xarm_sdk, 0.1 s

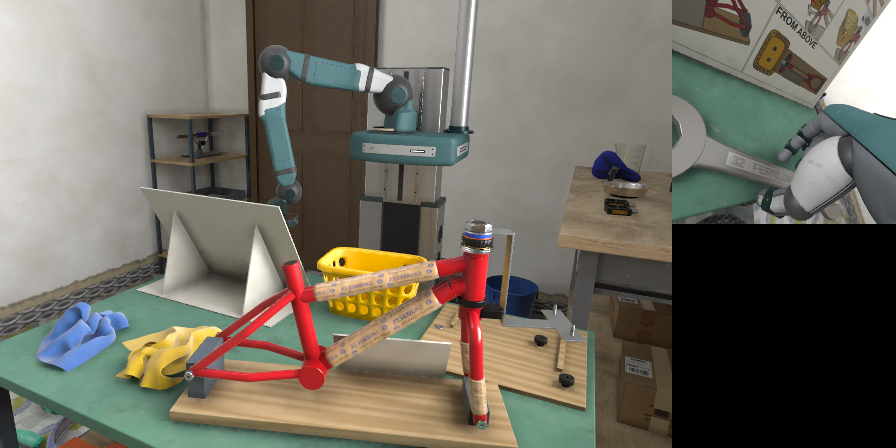R 288 -349 755, -11 -11 -99, 69 -72 1, 22, tips 15 21 124, 15 72 125, 7 44 74. Base. Camera 1447 428 1234, -89 -38 -26, -40 92 2
arm.set_servo_cartesian([287.6, -349.1, 755.1, 179.6, 9.0, 43.8])
arm.set_gripper_position(196)
arm.move_thumb(14.8, 20.8, 124.2)
arm.move_index(15.3, 72.2, 125.0)
arm.move_middle(6.7, 43.6, 73.7)
base.move(0.0, 0.0, 0.0)

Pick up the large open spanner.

arm.set_servo_cartesian([291.1, -343.1, 756.9, 179.6, 11.5, 48.4])
arm.set_gripper_position(201)
arm.move_thumb(14.6, 20.1, 124.3)
arm.move_index(15.8, 72.7, 125.0)
arm.move_middle(6.6, 43.6, 73.8)
